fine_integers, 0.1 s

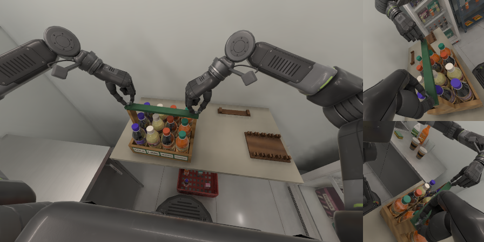R 390 -4 1165, 0 -1 -100, -32 95 -1, 3, tips 14 33 124, 16 60 125, 6 43 74, -10 40 66, -21 39 60. L 409 270 1167, 1 0 -100, -22 98 0, 1, tips 26 -36 124, 15 -62 126, 7 -43 72, -10 -40 65, -22 -39 58. Head 7 50. Camera 70 12 1483, 64 8 -77, 12 -99 0
39024,-367,116451,5133,-30982,182,304,1387,3331,12364,1564,5959,12511,633,4311,7399,-982,4018,6614,-2139,3882,5977,40926,26979,116746,-3499,31118,-8,100,2563,-3646,12372,1524,-6166,12581,675,-4326,7249,-954,-4033,6462,-2153,-3924,5797,1239,8730

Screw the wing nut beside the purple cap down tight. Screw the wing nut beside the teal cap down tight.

38942,-374,116454,-2098,-31303,50,0,1587,3931,12264,1691,5323,12342,633,4311,7099,-982,4018,6314,-2039,3882,5677,40849,26945,116775,-3348,31142,-14,253,1521,-3475,12347,1539,-5990,12535,672,-4324,7257,-955,-4035,6477,-2135,-3924,5799,1237,8728
